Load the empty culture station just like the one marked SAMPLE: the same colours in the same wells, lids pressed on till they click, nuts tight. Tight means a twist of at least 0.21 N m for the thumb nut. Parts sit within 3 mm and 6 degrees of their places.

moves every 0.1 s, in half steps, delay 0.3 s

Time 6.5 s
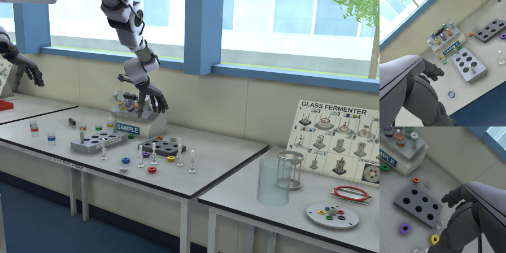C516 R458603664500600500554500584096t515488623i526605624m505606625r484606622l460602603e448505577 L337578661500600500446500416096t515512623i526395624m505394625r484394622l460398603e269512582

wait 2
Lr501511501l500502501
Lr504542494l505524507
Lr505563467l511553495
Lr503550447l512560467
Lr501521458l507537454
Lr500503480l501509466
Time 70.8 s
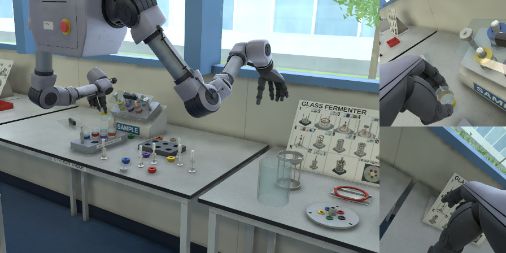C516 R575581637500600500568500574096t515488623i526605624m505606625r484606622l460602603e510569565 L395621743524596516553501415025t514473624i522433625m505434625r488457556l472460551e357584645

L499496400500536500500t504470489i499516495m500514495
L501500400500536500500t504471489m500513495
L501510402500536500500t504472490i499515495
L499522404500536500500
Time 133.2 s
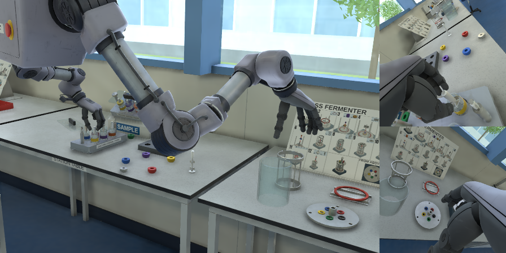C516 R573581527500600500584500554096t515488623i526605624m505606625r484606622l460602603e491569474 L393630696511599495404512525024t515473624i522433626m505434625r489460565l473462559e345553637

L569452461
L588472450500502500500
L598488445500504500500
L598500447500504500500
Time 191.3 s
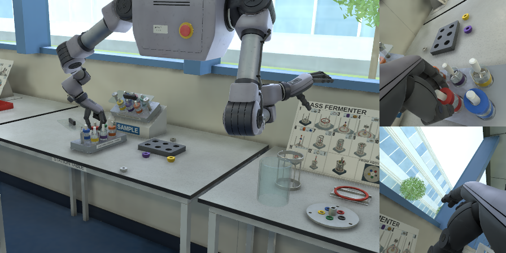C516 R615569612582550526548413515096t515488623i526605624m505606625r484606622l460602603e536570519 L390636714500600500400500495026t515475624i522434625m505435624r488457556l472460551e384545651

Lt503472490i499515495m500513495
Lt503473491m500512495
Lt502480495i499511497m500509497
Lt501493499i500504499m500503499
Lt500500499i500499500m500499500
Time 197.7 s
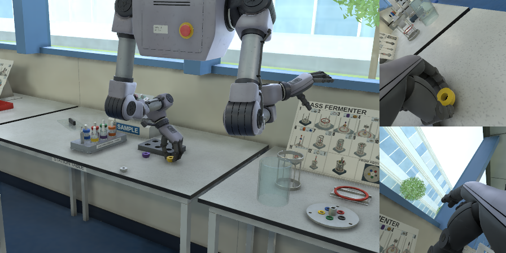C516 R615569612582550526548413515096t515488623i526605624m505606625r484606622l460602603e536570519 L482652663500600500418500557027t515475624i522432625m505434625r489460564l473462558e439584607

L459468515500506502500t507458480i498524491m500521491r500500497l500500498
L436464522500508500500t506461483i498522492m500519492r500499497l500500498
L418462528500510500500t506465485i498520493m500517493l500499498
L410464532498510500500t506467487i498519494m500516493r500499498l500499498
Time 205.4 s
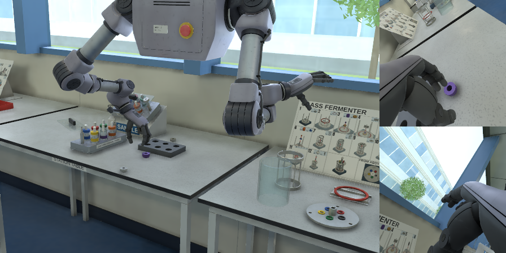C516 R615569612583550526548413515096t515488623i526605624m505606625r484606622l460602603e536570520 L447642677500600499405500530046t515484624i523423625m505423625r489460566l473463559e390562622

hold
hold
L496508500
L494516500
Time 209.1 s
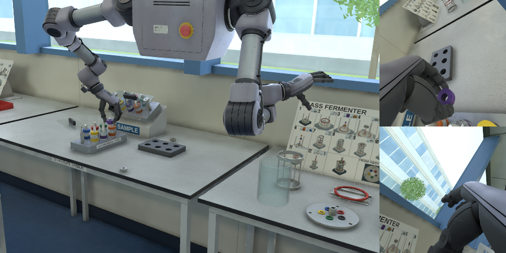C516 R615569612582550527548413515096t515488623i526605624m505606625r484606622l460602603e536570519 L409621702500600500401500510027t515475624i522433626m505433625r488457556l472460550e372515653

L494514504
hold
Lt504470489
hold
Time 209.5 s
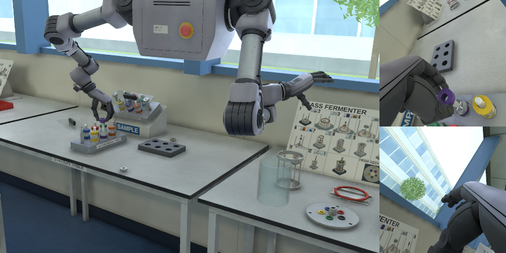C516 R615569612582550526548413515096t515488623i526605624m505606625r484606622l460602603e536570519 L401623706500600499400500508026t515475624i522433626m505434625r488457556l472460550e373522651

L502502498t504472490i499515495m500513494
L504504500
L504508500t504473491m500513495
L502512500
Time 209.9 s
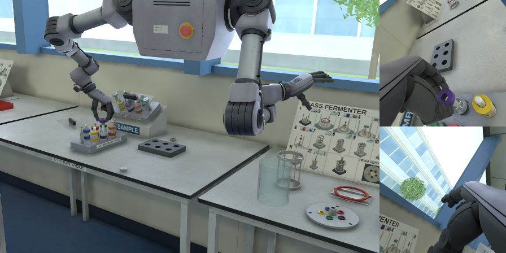C516 R615569612582550526548413515096t515488623i526605624m505606625r484606622l460602603e536570519 L401623706500600500400500508026t515475624i522433626m505434625r488457556l472460550e373523651

L500518500t504471490i499516495m500514495
L500526500
L500532500
L500536500
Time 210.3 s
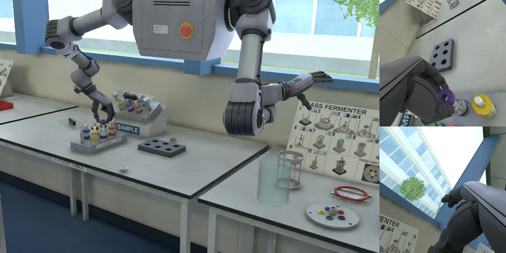C516 R615569612582550526548413515096t515488623i526605624m505606625r484606622l460602603e536570519 L402625706500600499400500508026t515475624i522433625m505434625r488457556l472460550e373526650

L500532500t503472490i499515495m500513494
L502526500
L500520502
L500518500
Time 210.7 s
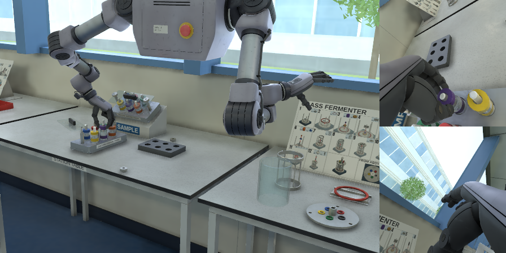C516 R615569612582550526548413515096t515488623i526605624m505606625r484606622l460602603e536570519 L402632706500600499400500508026t515475624i522433626m505434625r488457556l472460550e376536647

L500516500t504471490i499516495m500514495
L500516498t504467488i499517495m500515495
L500514496t505465486i499518494m500516494
L500516496
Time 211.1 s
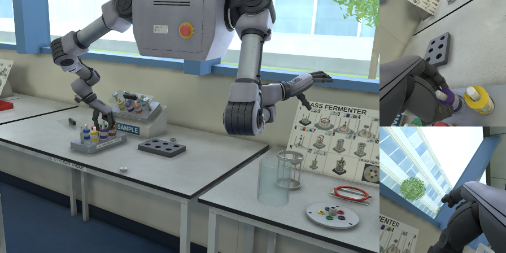C516 R615569612582550526548413515096t515488623i526605624m505606625r484606622l460602603e536570519 L402635707500600500400500508026t514475624i522434625m505434625r488457556l472460550e379542646

hold
L500512494t504466487
L500506494
L500502496
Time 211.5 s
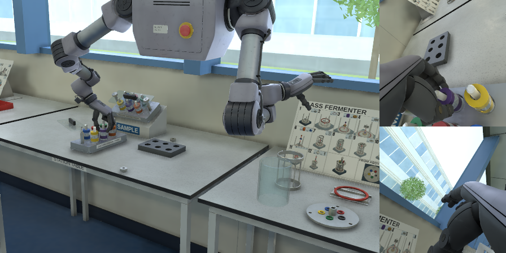C516 R615569613582550526548413515096t515488623i526605624m505606625r484606622l460602603e536570519 L402636707500600500400500508026t515474624i522433625m505434625r488457556l472460550e380543646

L502500496500500500500t504467488
Lt504468488i499517495m500515494
L500502498t504469489i499516495
Lt504470489m500514494
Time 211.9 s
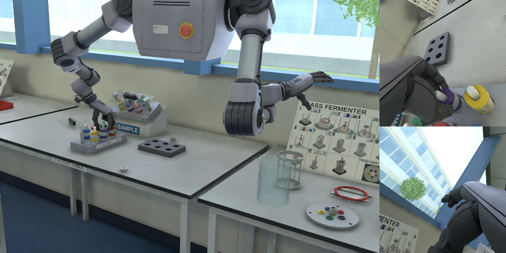C516 R615569612582550526548413515096t515488623i526605624m505606625r484606622l460602603e536570519 L402635707500600500400500508026t515475624i522434625m505434625r488457556l472460550e380542646

Lt504471490
L502500500
Li499515495
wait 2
Lt502482495i499509498m500508497
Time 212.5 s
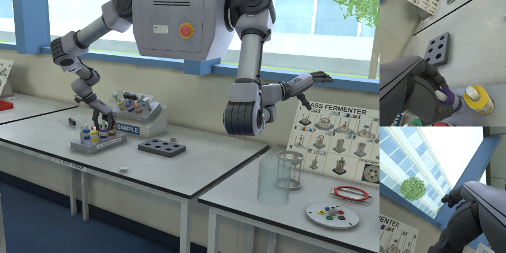C516 R615569612582550526548413515096t515488623i526605624m505606625r484606622l460602603e536570519 L402635707500600500400500508026t515475624i522433625m505434625r488457556l472460550e379541646

Lt500497500i500502500m500502500
Lt500501500i500499500m500499500
hold
Li500499500m500499500
Lt500500499i500499500m500499500
Lt500503500i500496500m500496500
Lt500507500i501491500m500491500r500502504l500501504
Lt501507500m500491500r500503506l501502505
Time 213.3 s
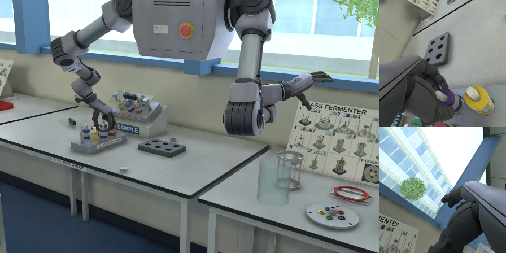C516 R615569612582550526548413515096t515488623i526605624m505606625r484606622l460602603e536570519 L402635707500600500400500508031t515478624i522432625m505432625r488457556l472460550e379541646

Lt500504500i500496500m500495500r500502508l501502506
Lt500501500l500501505
Lt500499500r500500504
L500496500l500500502
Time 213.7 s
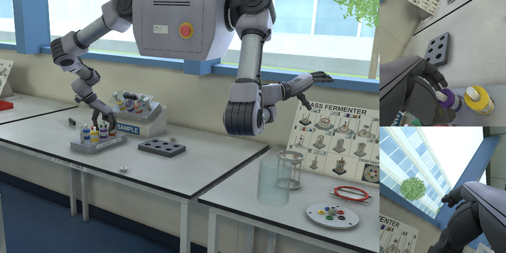C516 R615569612582550526548413515096t515488623i526605624m505606625r484606622l460602603e536570519 L402635707500600500400500508044t515483624i523424626m505424625r488459559l473461554e379541646

L498482500
L500464506500496500500
L503446518500492500500
L508436533500484500500
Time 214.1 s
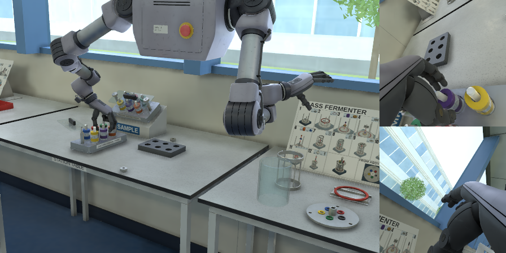C516 R615569612582550526548413515096t515488623i526605624m505606625r484606622l460602603e536570519 L402635707500600500400500508046t515484624i523423626m505423625r489460565l473462559e379541646

L514438555500474500500
L519450567500468498500
L521464568500470498500
L516478559500472500500
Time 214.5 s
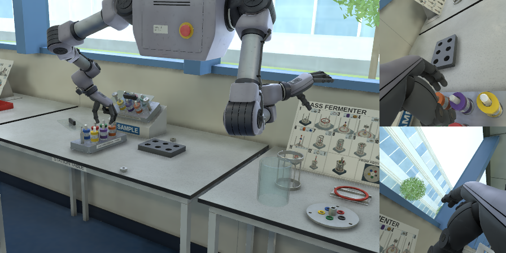C516 R615569612582550527548413515096t515488623i526605624m505606625r484606622l460602603e536570519 L403625710499600500400499502046t515483624i523423626m505423625r489460566l473462559e374528649

L511492545500478500500
L506500528502486500500
L503504512
hold
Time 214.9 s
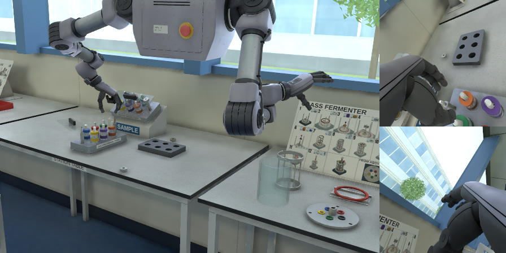C516 R615569612582550526548413515096t515488623i526605624m505606625r484606622l460602603e536570519 L406616724500600499402500480046t515483624i523423626m505423625r489460566l473462559e376528653

L500500500500500500500
hold
B500502500
B501508500
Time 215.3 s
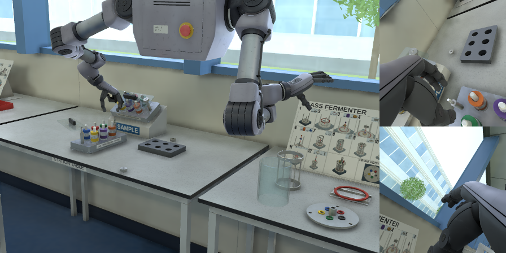C516 R615569612582550526548413515096t515488623i526605624m505606625r484606622l460602603e536570519 L407616728500600500404500474046t515483624i523423626m505423625r489460566l473462559e377531653

B502518500
B503530500
B504541500
B505550499
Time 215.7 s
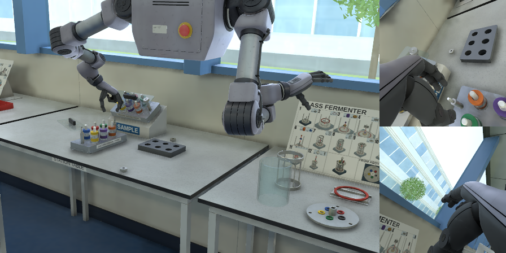C516 R614569613583550526547413515096t515488623i526605624m505606625r484606622l460602603e535570520 L406617728500600500404500474046t515483624i523423626m505423625r489460566l473462559e376531653

B506557499
B506562499
B507566500
B507567500
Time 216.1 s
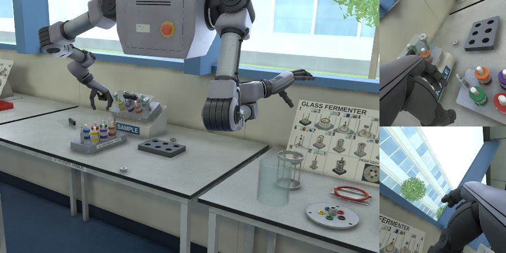C516 R598569623582550526548413515096t515488623i526605624m505606625r484606622l460602603e522570529 L391616739500600500403500474046t515483624i523423626m505423625r489460566l473462559e363531662

B507567500
B507567499
B506563499
B505557499
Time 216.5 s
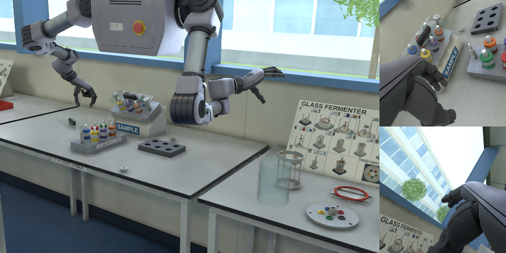C516 R575569638583550526548413515096t515488623i526605624m505606625r484606622l460602603e498570544 L367616754500600500403500474046t515483624i523423626m505423625r489460566l473462559e340531677

B505549500
B504540500
B503531500
B502520500
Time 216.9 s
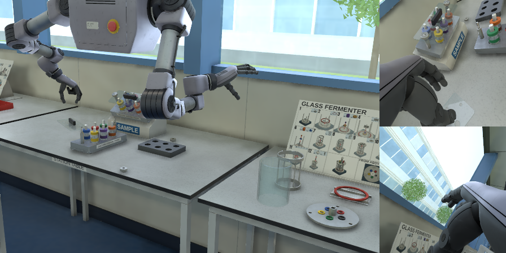C516 R553569652583550526548413515096t515488623i526605624m505606625r484606622l460602603e475570558 L345616768500600500403500474046t515483624i523423626m505423625r489460566l473462559e317531692

hold
hold
hold
hold
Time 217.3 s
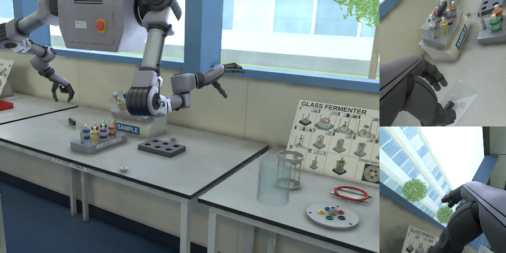C516 R543569659583550526548413515096t515488623i526605624m505606625r484606622l460602603e464570566 L335616775500600500403500474046t515483624i523423626m505423625r489460566l473462559e305531700

hold
hold
hold
R500504500 L500504500
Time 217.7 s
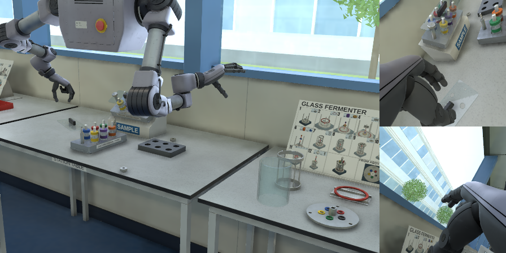C516 R543569658583550526548413515096t515488623i526605624m505606625r484606622l460602603e464570566 L336616775500600500403500474046t515483624i523423626m505423625r489460566l473462559e305531700

R500516500e500516500 L500516500e500516500
R500534500e500534500 L500534500e500534500
R500546500e500544500 L500546500e500546500
R500548500e500544500 L500548500e502548500
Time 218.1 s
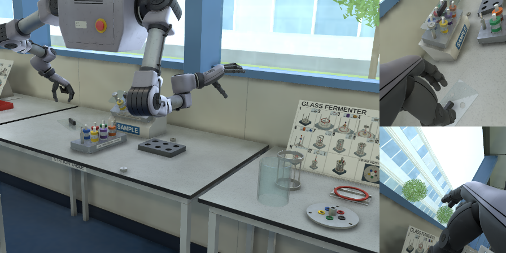C516 R543570658583550526548413515096t515488623i526605624m505606625r484606622l460602603e464570566 L336617775500600500403500474046t515483624i523423626m505423625r489460566l473462559e305532700

R500542500e500544500 L500542500e500542500
R500526500e500534500 L500526500e496524502
hold
hold
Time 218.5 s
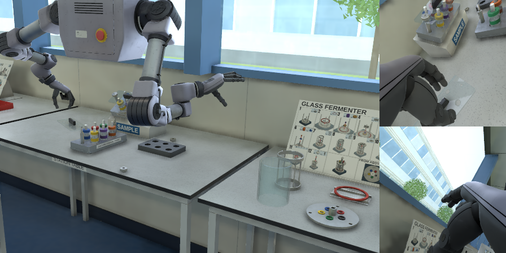C516 R543579658583550526548413515096t515488623i526605624m505606625r484606622l460602603e464578566 L336626775500600500403500474046t515483624i523423626m505423625r489460566l473462559e306541700

hold
hold
hold
L505506514500492500500t500498500i500503500m500503500
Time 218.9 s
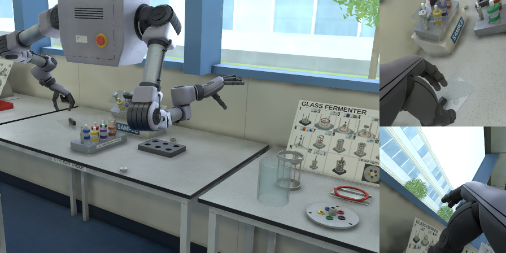C516 R543581658583550526548413515096t515488623i526605624m505606625r484606622l460602603e464583566 L336628775500600500403500474046t515483624i523423626m505423625r489460566l473462559e305543700

L508512533500484500500t500495500i499506500m500505500
L511528551500476500500m500505500
L512542565502470500500t500496500i500504500m500505500
L515550569502468500500t500497500i500502500
L514548563500470500500t500501500m500501500
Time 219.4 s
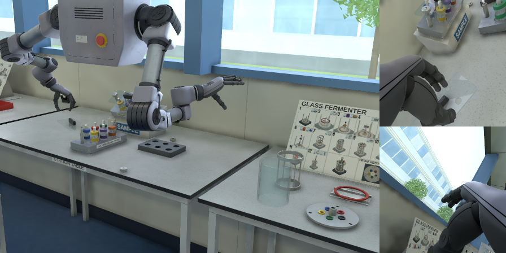C516 R543581658583550526548413515096t515488623i526605624m505606625r484606622l460602603e464582566 L337630778500600500405500469041t515482624i523426626m505425625r489460566l473462559e307548700

L511542549500476502500t500493499i500505499m500503499r500500499
L506534534502482502500t500500501i500501500m500501500r500500501
L501520518t500498500i500501500m500501500r500500501
Li500498500m500499500
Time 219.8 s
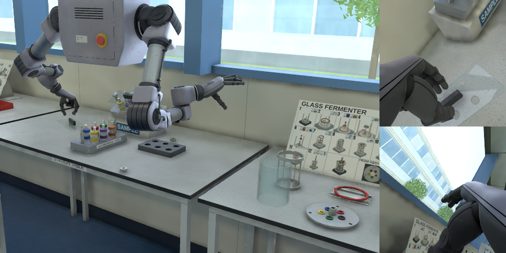C516 R543581658583550526548413515096t515488623i526605624m505606625r484606622l460602603e464583566 L339639791501600499414501449033t515478624i523430626m505430625r489460566l473462559e322564706

Lm500499500
hold
L500502500
L498512502500504500500
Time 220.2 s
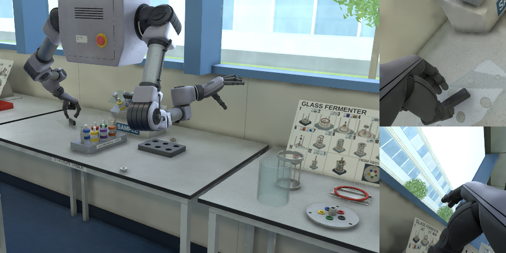C516 R543581658583550526548413515096t515488623i526605624m505606625r484606622l460602603e464582566 L340644796500600500418500443029t515476624i522432625m505431625r489460566l473462559e329567709

L498522502500506500500
L502528500500506500500
L502526498500504502500
L500520500
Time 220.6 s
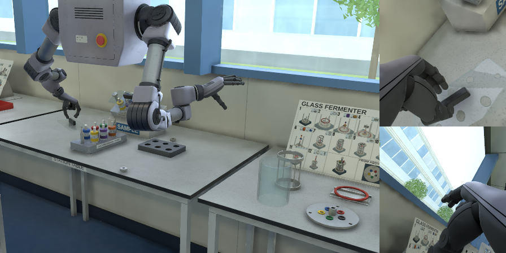C516 R543581658583550526548413515096t515488623i526605624m505606625r484606622l460602603e464582566 L340645796500600500418500443030t515475624i522431625m505430625r489460566l473462559e330567710

L500512500500502500500
L502506500
L500502500
hold
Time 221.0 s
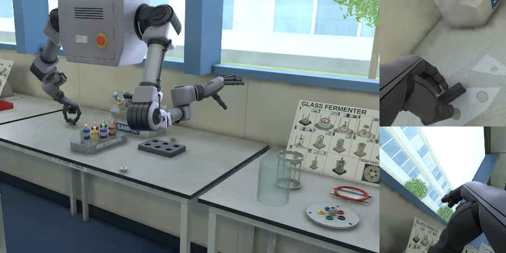C516 R543581658583550526548413515096t515488623i526605624m505606625r484606622l460602603e464582566 L340650796500600500416500446030t515475624i522431625m505430625r489460566l473462559e335568714

hold
hold
hold
Lt500498500i500503500m500503500
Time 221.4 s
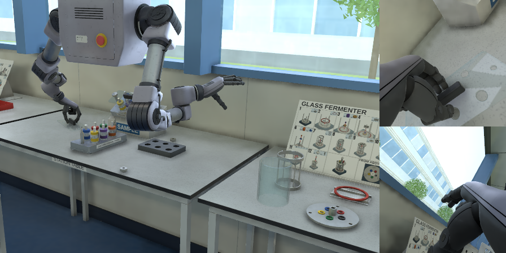C516 R543581658583550526548413515096t515488623i526605624m505606625r484606622l460602603e464582566 L340651796500600500415500447030t515475624i522431625m505430625r489460566l473462559e336568715

Lt500496500i500504500m500504500
Li500504500m500504500
Lt500497500i500504500m500504500
Lt500497500i500504500m500504500
Lt500497500i500504500m500504500
Lt500497500i500504500m500504500
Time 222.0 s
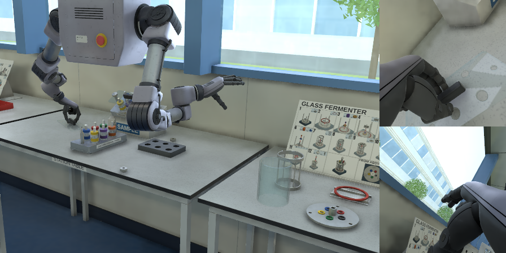C516 R543581658583550526548413515096t515488623i526605624m505606625r484606622l460602603e464582566 L340650796500600500416500447022t515472624i522435625m505434625r489460566l473462559e336568715

Lt500497500i500504500m500504500
Lt500497500i500499500m500505500
Lt500497500i500498500m500505500
Lt500496500m500499500
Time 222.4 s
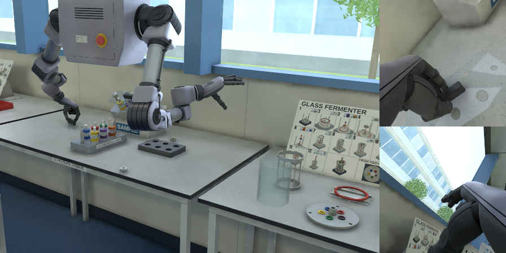C516 R543581658583550526548413515096t515488623i526605624m505606625r484606622l460602603e464582566 L340650796500600500416500447014t515468624i522439625m505439625r489460566l473462559e336568715

Lt501492498i500505499m500504498r500500499
Lt503475490i499515495m500513493r500500497l500500498
Lt505462479i498522491m500522488
L502498500t506459476i498522490m500523487r500500497l500500497
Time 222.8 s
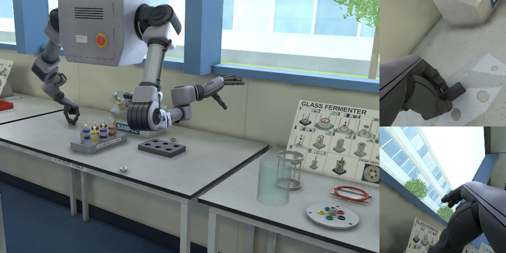C516 R543581658583550526548413515096t515488623i526605624m505606625r484606622l460602603e464582566 L340650796500600500415500447012t515466625i522438625m505441626r489460566l473462559e336568715

L502494500t506459476i498523490m500523487r500500497
L500486500r500500497l500500498
L498476500r500500497l500500498
L498470500m500524486r500499497l500500498
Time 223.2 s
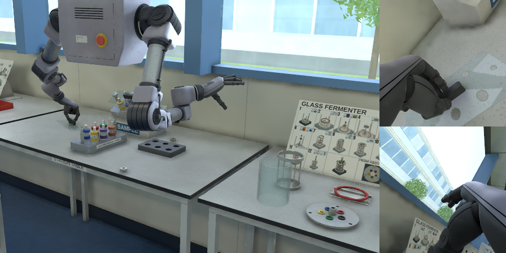C516 R543581658583550526548413515096t515488623i526605624m505606625r484606622l460602603e464582566 L340650796500600500415500447007t515464624i521441625m505442625r489460563l473462556e336568715

L500468500
L500476502i498524489r500499498l500499498
L500488502
Lr500499498l500499498
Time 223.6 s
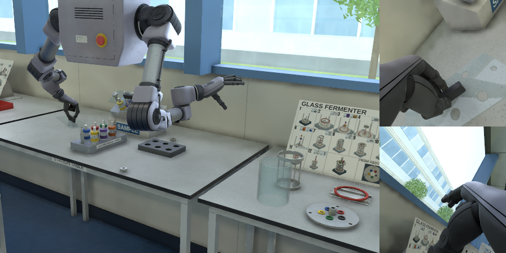C516 R543581658583550526548413515096t515488623i526605624m505606625r484606622l460602603e464582566 L340646796500600500416500446007t515464624i521441625m505442625r488459559l473462554e332568712

hold
hold
L502480494500502500500r500499499l500499499
L509460487500506500500
L521450463500516500500
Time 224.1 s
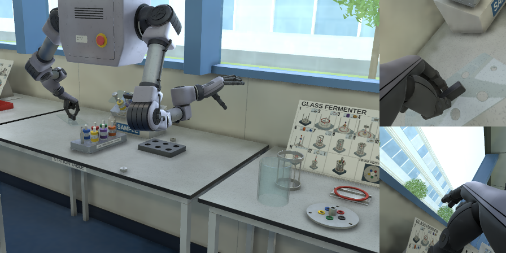C516 R543581658583550526548413515096t515488623i526605624m505606625r484606622l460602603e464582566 L340643796500600500416500446007t515464624i521441625m505442625r488458556l473461552e330567711

L536454440500524498500
L549460423500530498500
L556464414498534498500
L560470412498536496500
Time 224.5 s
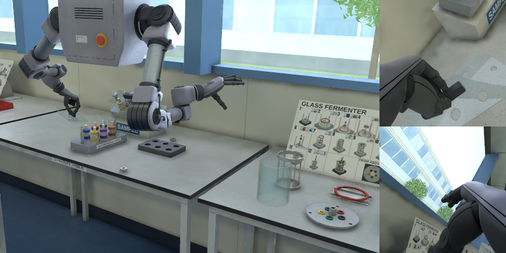C516 R543581659583550526548413515096t515488623i526605624m505606625r484606622l460602603e464582566 L342637792500600500413500451007t515464624i521441625m505442625r488457555l472460551e323564706

L562472410498538496500
L558474410498538496500
L556476408498538496500
L554476410498536498500
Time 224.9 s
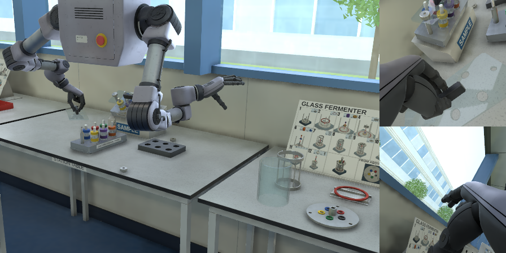C516 R543581658583550526548413515096t515488623i526605624m505606625r484606622l460602603e464582566 L354629775500600500404501473007t515464624i521441625m505442625r488457555l472460551e310554698

L554476412498536498500
L558474412498538498500
L560472414498538498500
L562474412498536498500
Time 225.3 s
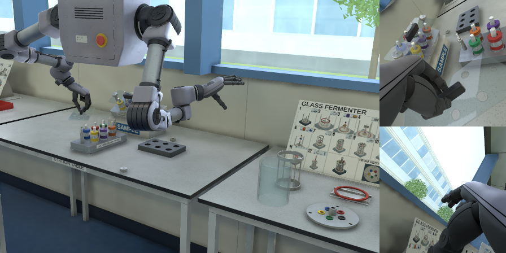C516 R543581658583550526548413515096t515488623i526605624m505606625r484606622l460602603e464582566 L366624756502600500400502500007t515464624i521441625m505442625r488457555l472460551e303541697

L560478414498536498500
L560480410498536498500
L558482412498536498500
L554492418498534498500
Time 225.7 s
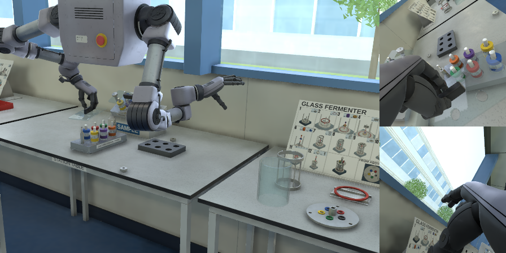C516 R543581658583550526548413515096t515488623i526605624m505606625r484606622l460602603e464582566 L379619737502600498404503527007t515464624i521441625m505442625r488457555l472460551e301538696

L549504429498530498500
L535520452498520500500
L520528473498512500500
L507520490
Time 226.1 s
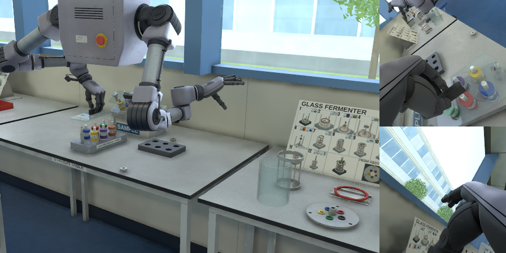C516 R543581658583550526548413515096t515488623i526605624m505606625r484606622l460602603e463583566 L391616718503600497414504551007t515464624i521441625m505442625r488457555l472460551e308559684

L500506498
hold
hold
hold
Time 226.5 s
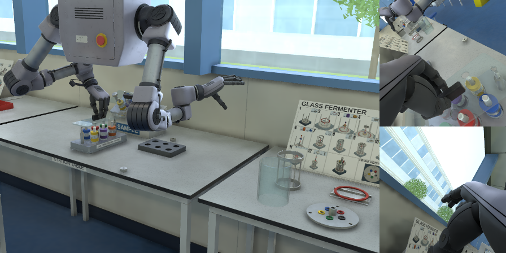C516 R543581658583550526548413515096t515488623i526605624m505606625r484606622l460602603e464583566 L396620711503600496420505560007t515464624i521441625m505442625r488457555l472460551e322577672

hold
hold
L502500502
hold
hold
